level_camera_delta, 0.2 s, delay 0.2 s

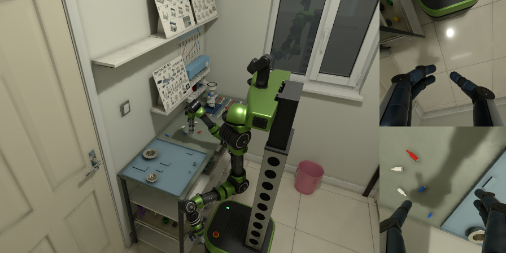R 1 1057 1582, -9 99 6, 13 7 -99, 121, tips 0 -70 145, 12 68 146, -12 68 147. L 38 1305 804, 0 100 0, 69 0 -73, 26, tips 0 22 146, 12 -21 146, -12 -21 146. Base. Camera 1980, 0 56 83, 100 0 0

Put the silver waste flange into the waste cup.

R393520393495469488500t500501500i500500500 L500500500500500500499i500500500m500500500 B500500500
